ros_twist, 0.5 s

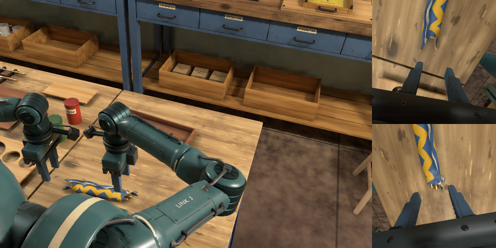R 431 -62 77, 0 0 -100, 99 12 0, 50. L 389 132 79, 1 0 -100, -99 -13 -1, 40. Base. Camera -148 -415 816, 74 23 -63, 33 -94 4

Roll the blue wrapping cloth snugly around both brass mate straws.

right_twist: {linear: {x: 0.001, y: -0.024, z: -0.003}, angular: {x: 0.00, y: 0.00, z: 0.00}}
right_gripper: {position: 0.050}
left_twist: {linear: {x: 0.019, y: -0.068, z: -0.007}, angular: {x: 0.01, y: 0.01, z: 0.00}}
left_gripper: {position: 0.036}
cmd_vel: {linear: {x: 0.000, y: 0.000}, angular: {z: 0.000}}
